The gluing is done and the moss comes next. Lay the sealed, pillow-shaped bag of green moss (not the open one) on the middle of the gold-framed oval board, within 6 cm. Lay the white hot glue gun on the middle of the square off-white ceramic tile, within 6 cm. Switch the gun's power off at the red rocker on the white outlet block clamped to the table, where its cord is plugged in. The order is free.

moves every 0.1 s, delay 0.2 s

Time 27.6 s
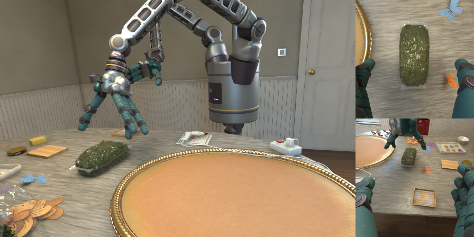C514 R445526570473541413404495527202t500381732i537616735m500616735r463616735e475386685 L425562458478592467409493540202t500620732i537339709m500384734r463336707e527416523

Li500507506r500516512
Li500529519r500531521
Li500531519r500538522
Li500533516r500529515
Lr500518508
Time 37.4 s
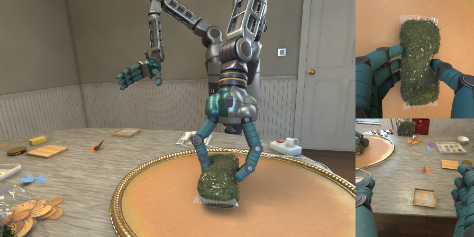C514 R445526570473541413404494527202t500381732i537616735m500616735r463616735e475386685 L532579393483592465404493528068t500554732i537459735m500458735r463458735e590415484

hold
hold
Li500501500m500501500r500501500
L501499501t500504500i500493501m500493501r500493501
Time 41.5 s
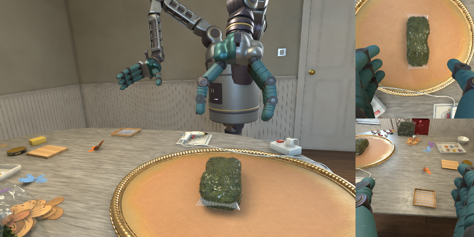C514 R445526570473541413404494527202t500381732i537616735m500616735r463616735e475386685 L542538412483592465404493528169t500600732i537402735m500402735r463403735e604378505

hold
hold
hold
hold
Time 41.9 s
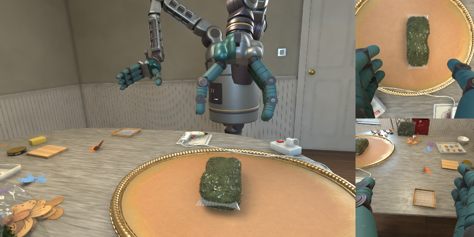C514 R445526570473541413404494527202t500381732i537616735m500616735r463616735e475386685 L542538412483592465404493528169t500600732i537402735m500402735r463403735e604378505

done
